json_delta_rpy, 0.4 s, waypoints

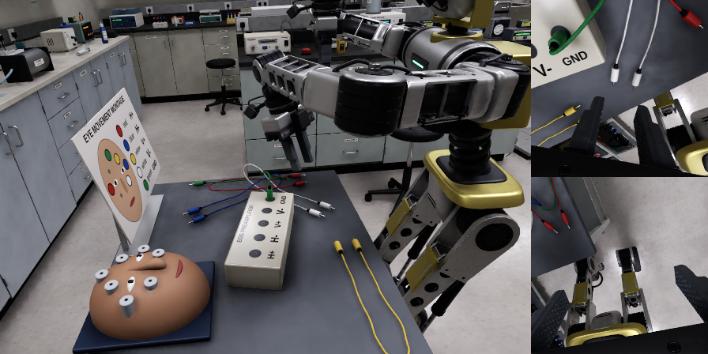R 315 -130 277, 0 0 -100, 0 -100 0, 110. L 384 154 131, -29 11 -95, -62 -77 10, 32. Base. Camera 407 880 487, 7 -88 -48, -100 -6 -5

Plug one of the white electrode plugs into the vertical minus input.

{"right": {"position": {"x": -0.1, "y": 0.0, "z": 0.2}}, "left": {"position": {"x": -11.4, "y": 4.7, "z": -68.7}, "rotation": {"roll": 6.5, "pitch": -1.3, "yaw": 4.9}}}
